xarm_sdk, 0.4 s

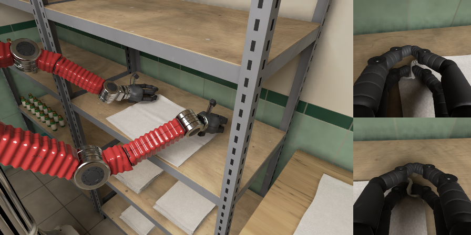R 769 -492 979, 88 0 -47, 0 -100 0, 0, tips 18 -2 147, 18 7 148, -18 4 146, -18 -9 149. L 768 -126 980, 92 -21 -33, -22 -98 0, 0, tips 18 3 146, 18 -6 148, -18 -10 147, -18 6 148. Camera 36 -890 1580, 62 53 -58, 65 -76 0
right.set_servo_cartesian([769.0, -492.1, 978.7, -179.7, -61.8, -0.1])
right.set_gripper_position(0)
right.move_thumb(18.4, -2.2, 146.9)
right.move_index(18.4, 6.7, 147.9)
right.move_middle(-18.4, 3.9, 146.0)
right.move_ring(-18.4, -8.9, 148.9)
left.set_servo_cartesian([767.7, -126.2, 980.4, 179.4, -70.9, -12.0])
left.set_gripper_position(0)
left.move_thumb(18.4, 3.2, 146.4)
left.move_index(18.4, -5.6, 148.0)
left.move_middle(-18.4, -9.9, 147.3)
left.move_ring(-18.4, 6.4, 147.7)

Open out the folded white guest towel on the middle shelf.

right.set_servo_cartesian([781.7, -497.7, 974.2, -181.2, -61.7, 0.7])
right.move_thumb(18.4, -8.2, 143.9)
right.move_index(18.4, 3.7, 141.9)
right.move_middle(-18.4, 3.9, 142.0)
right.move_ring(-18.4, -3.9, 141.9)
left.set_servo_cartesian([767.8, -122.1, 976.9, 180.2, -71.1, -10.9])
left.set_gripper_position(1)
left.move_thumb(18.4, 9.2, 143.4)
left.move_index(18.4, -2.6, 142.0)
left.move_middle(-18.4, -4.9, 141.3)
left.move_ring(-18.4, 3.4, 141.7)
